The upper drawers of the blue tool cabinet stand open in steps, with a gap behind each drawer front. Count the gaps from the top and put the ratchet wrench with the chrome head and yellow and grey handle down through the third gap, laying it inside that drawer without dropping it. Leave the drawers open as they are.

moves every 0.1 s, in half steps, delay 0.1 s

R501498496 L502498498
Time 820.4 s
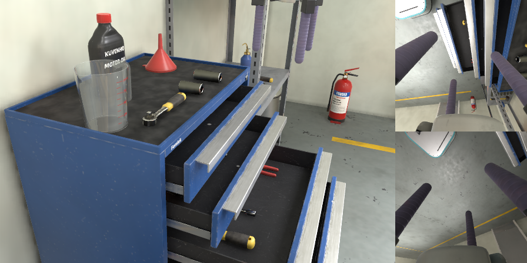C527 R661532375500600500409500541116e739469314 L547545428500600500409500541116e591447346

L494498501
L485498507500500500496
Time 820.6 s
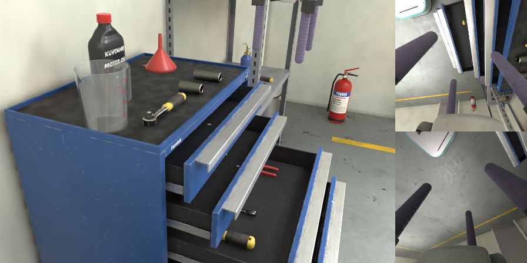C527 R661532374500600500409500541116e739469314 L547545429500600500409500541116e591447346

L476498511
L468500516500500502493
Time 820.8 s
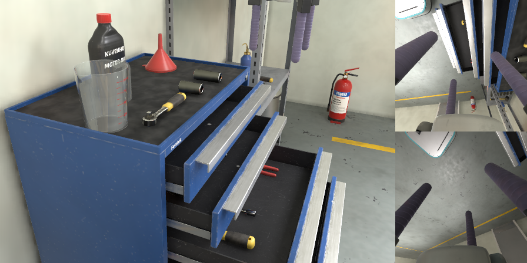C527 R661532374500600500409500541116e739469314 L544545430500600500409500541115e588447349

L461502522
L456504527502500502496
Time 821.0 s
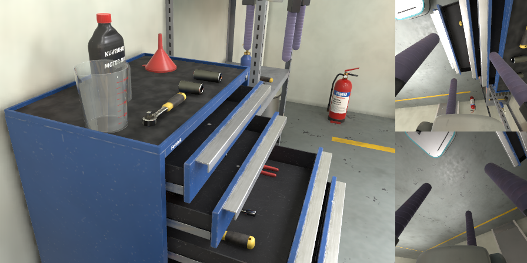C527 R661532374500600500409500541116e739469314 L540545433499600500409500541109e585449351

L449506532
L444508537503500504495
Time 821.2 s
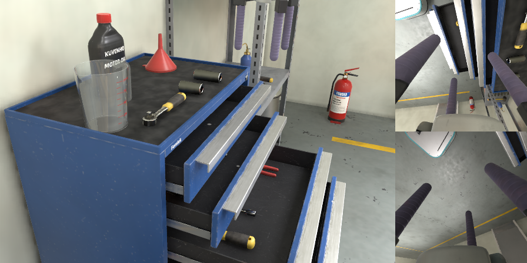C527 R661532374500600500409500541116e739469314 L534546437499600500409499541105e581451355

L440508540e469532549
L439508542503498504496
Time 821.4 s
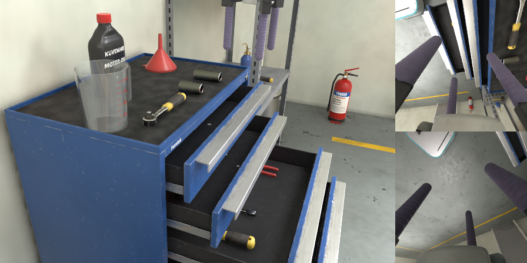C527 R661532374500600500409500541116e739469313 L529547440498600500409498541100e579452357

L435512545
L431516544503500504495
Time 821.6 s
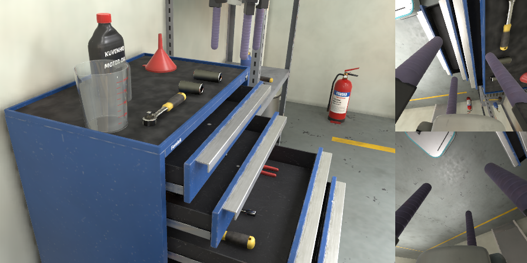C527 R661532374500600500409500541116e739469313 L520549447497600501408497540096e572458365

L429520544
L429520544503500504495
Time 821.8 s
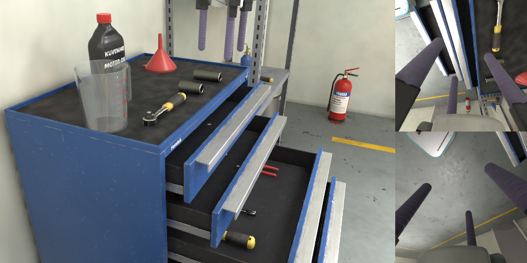C527 R661532374500600500409500541116e739469313 L512551452497600501409497540091e566464370

L433522541
L438526538503500504496
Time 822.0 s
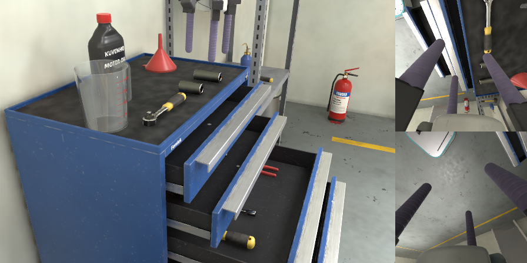C527 R661532374500600500409500541116e739469313 L504554457496600501409496540086e559470374

L444532535
L451536530503500504497
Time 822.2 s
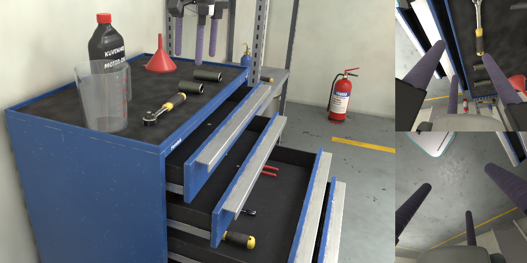C527 R661532374500600500409500541116e739469313 L497558461495600501409495540082e554477378

L458542524503500504500
L467544520505500503500
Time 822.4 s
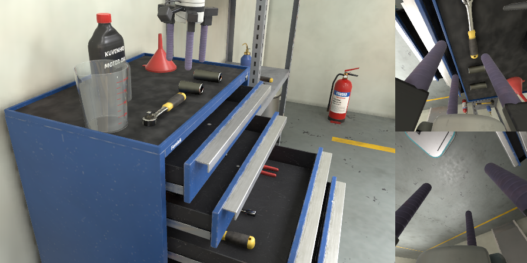C527 R661532374500600500409500541116e739469313 L493562463494600502409494540079e552481380

L476544515
L487538509503500504496
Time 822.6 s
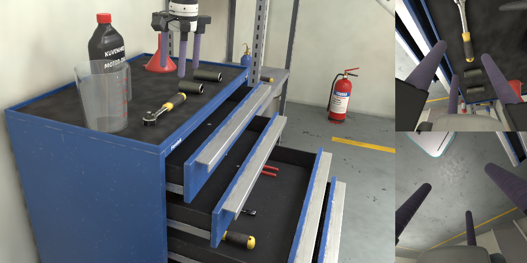C527 R661532374500600500409500541116e739469313 L489567466493600503409493540079e549486382

L493532503
L496524499e501524514
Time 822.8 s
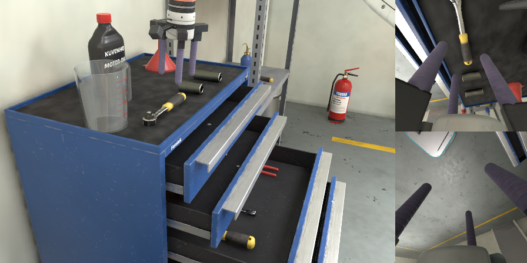C527 R661532374500600500409500541116e739469313 L488572467492600503409492540075e548491384

L497514496
L499504496
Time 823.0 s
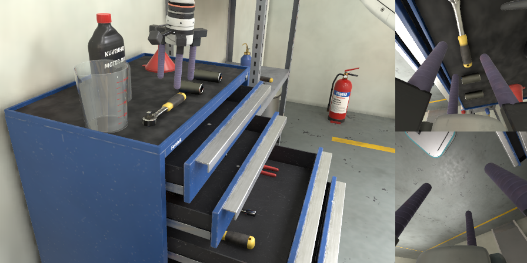C527 R661532374500600500409500541116e739469313 L487574467492600503409492540075e548491385

hold
hold
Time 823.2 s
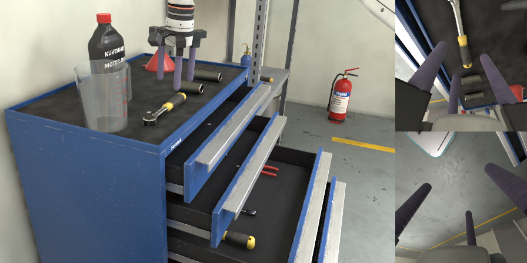C527 R661532374500600500409500541116e739469313 L487575467492600503409491540075e548492385

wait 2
L504496497
L505494495
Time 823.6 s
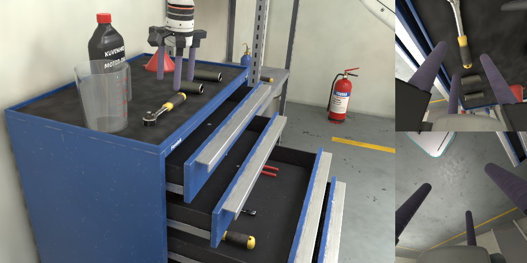C527 R661532374500600500409500541116e739469313 L487575467492600503409491540075e548492385

hold
hold
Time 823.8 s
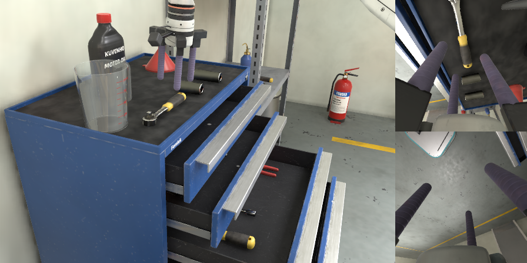C527 R661532374500600500409500541116e739469313 L488574467492600503409491540075e549491385

L501496496
L501496496
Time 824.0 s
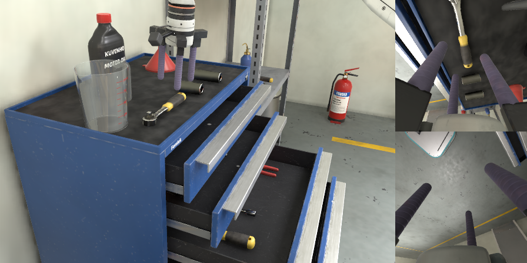C527 R661532374500600500409500541116e739469313 L488574466492600503409491540075e549491385

hold
L502500498
L502506498
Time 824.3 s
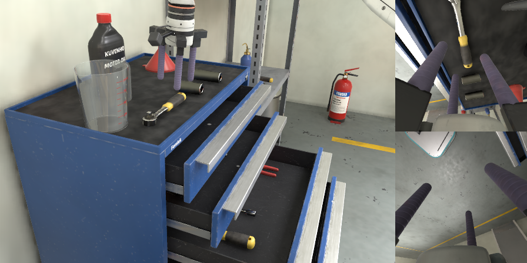C527 R661532374500600500409500541116e739469313 L488574467492600503409491540075e549491385

L500516498
L498524498500502498500
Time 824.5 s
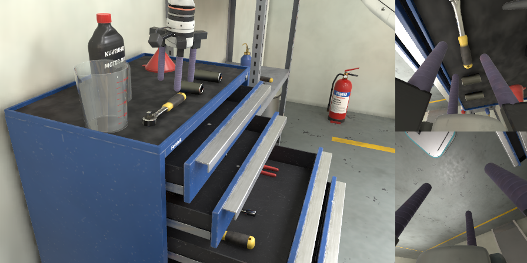C527 R661532374500600500409500541116e739469313 L487576467492600503409491540075e548492385

L497528496
L498530498500502498497
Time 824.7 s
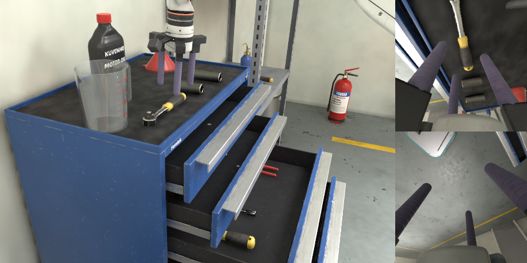C527 R661532374500600500409500541116e739469313 L487579467493600503409492541075e548494386

L500532498500502498500
L499534496500502498500
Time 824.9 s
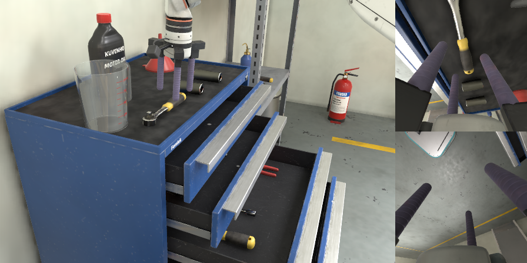C527 R661532374500600500409500541116e739469313 L487583467494600503409493542073e547496386

L499530496500504498500
L499526496
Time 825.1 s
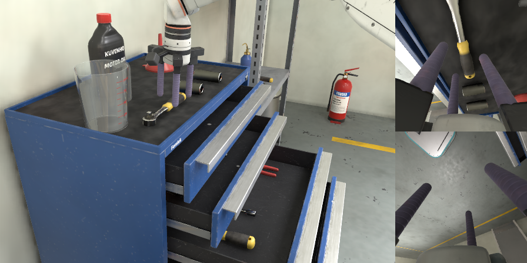C527 R661532374500600500409500541116e739469313 L486588467495600502410494543072e545500387

L499522496
L501514496
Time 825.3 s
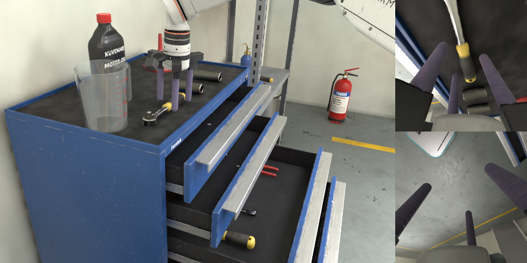C527 R661532374500600500409500541116e739469313 L486591467495600502410494543072e545501388

L501504496
hold
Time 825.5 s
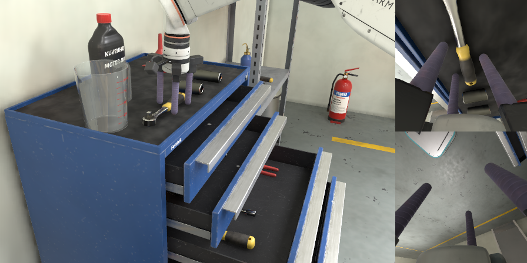C527 R661532374500600500409500541116e739469313 L486592467495600502410494543072e545501388

hold
L502496498500500500480
hold
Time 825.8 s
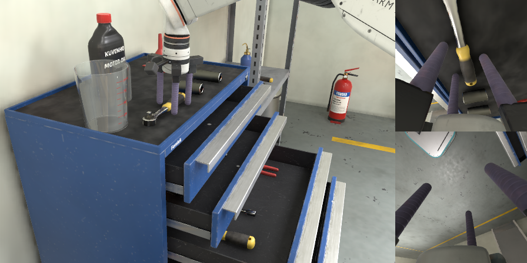C527 R661532374500600500409500541116e739469313 L486592467495600502410494543072e545502388

hold
hold
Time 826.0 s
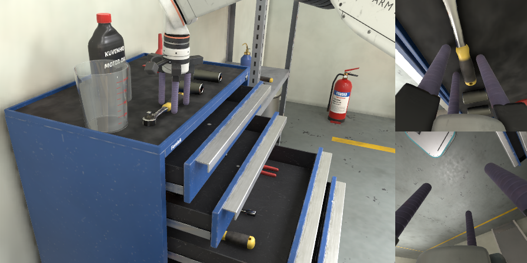C527 R661532374500600500409500541116e739469313 L486592467495600502410495543052e545502388

L503496495500502500486
hold
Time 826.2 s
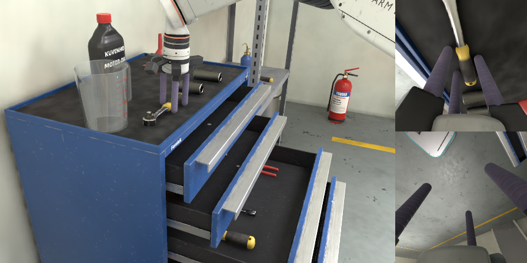C527 R661532374500600500409500541116e739469313 L486592467495600502410495543052e545502388

hold
L501498496500498500490
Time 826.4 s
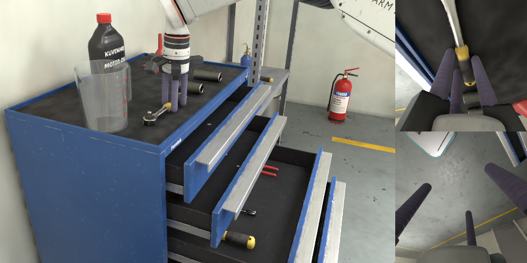C527 R661532374500600500409500541116e739469313 L486592467495600502410495544040e545502388

L501498496500498500490
L501498496500500500490
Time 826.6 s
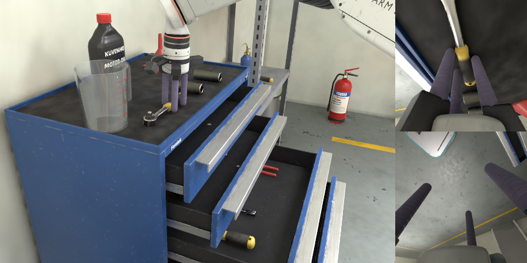C527 R661532374500600500409500541116e739469313 L486592467495600502410495544039e544502388

hold
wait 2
L503492493
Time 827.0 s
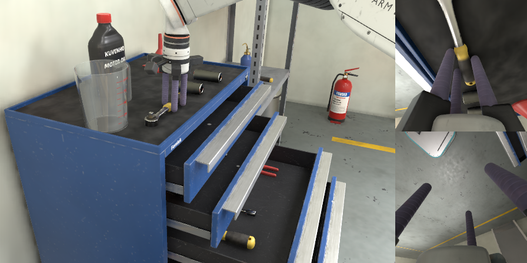C527 R661532374500600500409500541116e739469313 L486592467495600502410495544039e544502388

L503484493
L503474493
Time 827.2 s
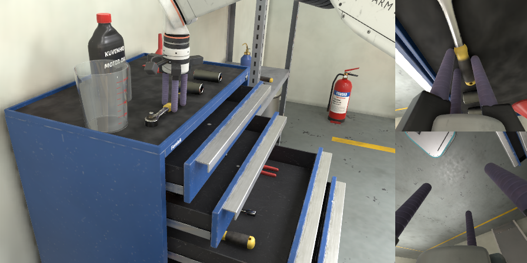C527 R661532375500600500409500541116e739469313 L486591467495600502410495544039e544502388

L505468493500500500500
L507466493
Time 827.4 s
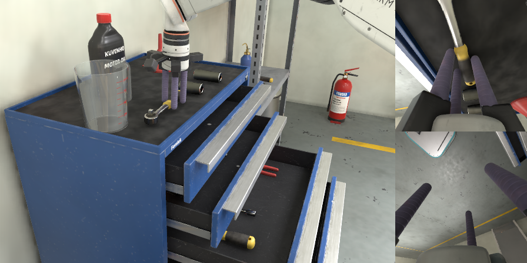C527 R661532375500600500409500541116e739469313 L486589467495600502410495544039e545500387

L509468492
L509474492
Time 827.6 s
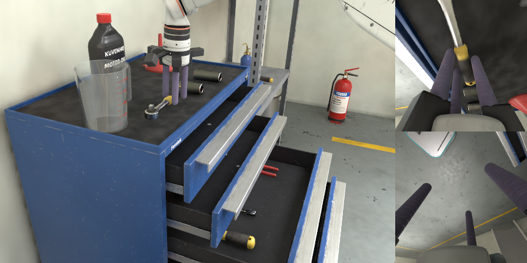C527 R661532374500600500409500541116e739469313 L487585466496600502410495544039e545497386

L507480495
L505486495
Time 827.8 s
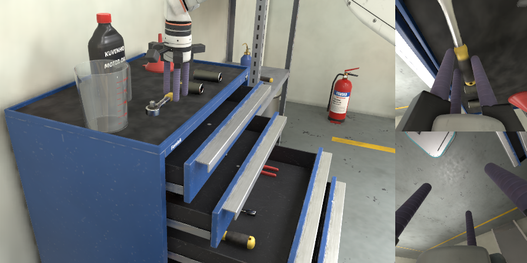C527 R661532374500600500409500541116e739469313 L487583466496600503410495544039e545496386

hold
hold
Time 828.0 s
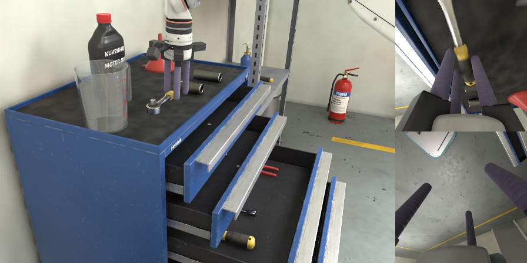C527 R661532374500600500409500541116e739469313 L488583466496600502410495544039e546495386

L509492492
L518486488
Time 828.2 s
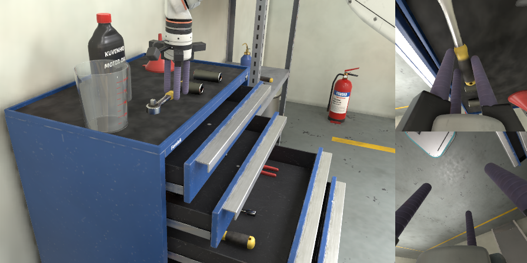C527 R661532375500600500409500541116e739469313 L488583466496600502410495544039e546494385

L528480485e527478501
L535478481
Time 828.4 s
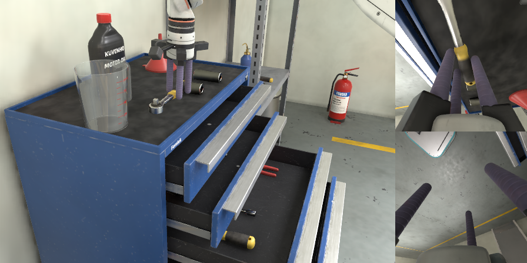C527 R661532375500600500409500541116e739469313 L490582465496600503410495544039e547493385

L541478482
L547478481
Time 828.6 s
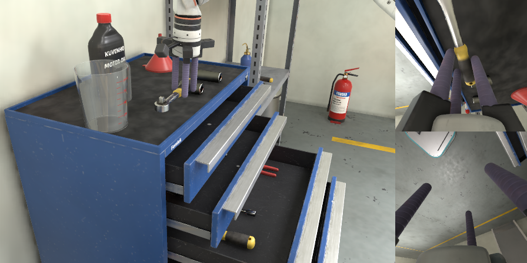C527 R661532374500600500409500541116e739469313 L495579463495600503410495544039e553486384

L551478480
L557476479
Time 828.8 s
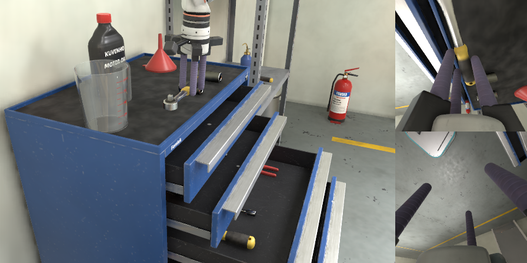C527 R661532374500600500409500541116e739469313 L499578462495600503410495544039e555483383

L563476480
L570476483498502500500
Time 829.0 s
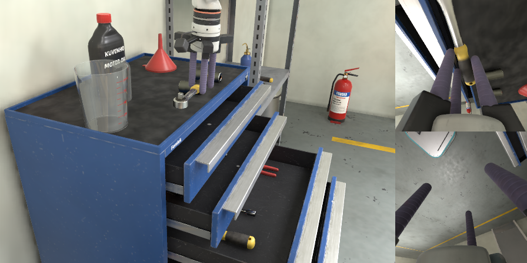C527 R661532374500600500409500541116e739469313 L506576460495600503410495544039e559478381

L578480481
L582486482
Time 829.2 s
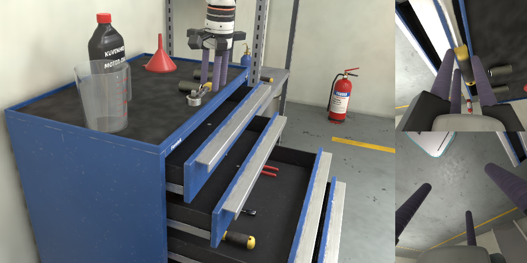C527 R661532374500600500409500541116e739469313 L516573458495600503410495544039e567472378

L582496482e558480493
L580504483e557486497
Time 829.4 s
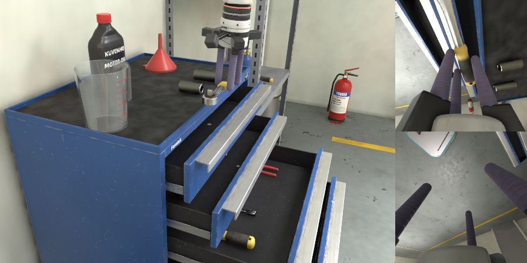C527 R661532374500600500409500541116e739469313 L525573457495600503410495544039e574468377

L582512482e552490496
L584520480e550492497
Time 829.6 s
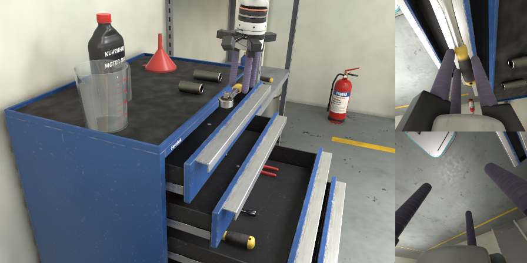C527 R661532374500600500409500541116e739469313 L532574456495600502411495544039e577467376

L584530480e551498498
L584540482e548506505
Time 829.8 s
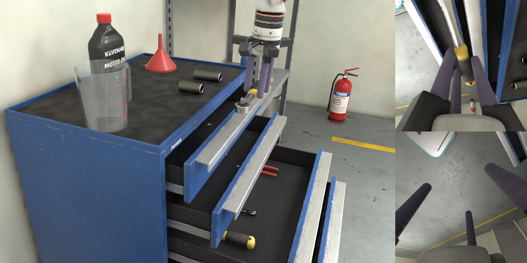C527 R661532374500600500409500541116e739469313 L541577454495600502410495544039e582466375

L579552485e545514512
L573560488e540522519
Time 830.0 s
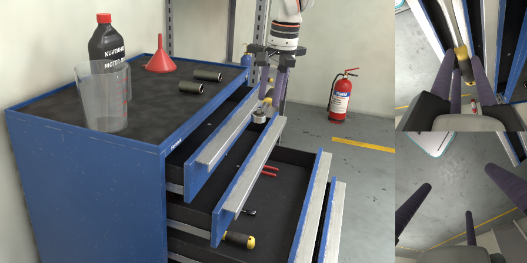C527 R661532374500600500409500541116e739469313 L553585452495600502410495544039e590466376

L563568490498502500500e533530524
L551574492e526534528
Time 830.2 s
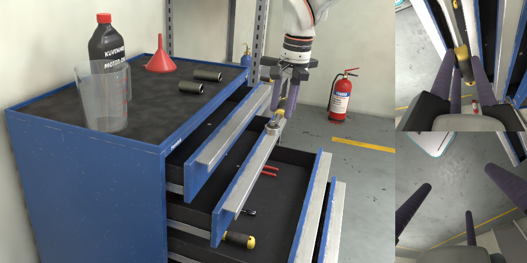C527 R661532374500600500409500541116e739469313 L558590452495600502411495545039e592468377

L539578491e518538531
L531578490e514542532
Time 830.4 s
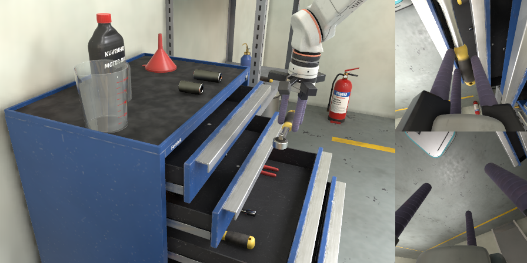C527 R661532375500600500409500541116e739469313 L563600451495600502411495545039e595471379

L523576494e510546533
L520574498e508550533
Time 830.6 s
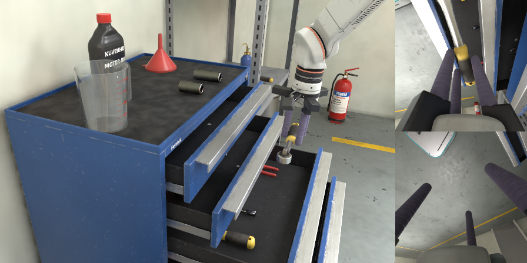C527 R661532374500600500409500541116e739469314 L567609451495600502411495545039e596475383

R502498498 L518572499e506550533
L516568497e506550529
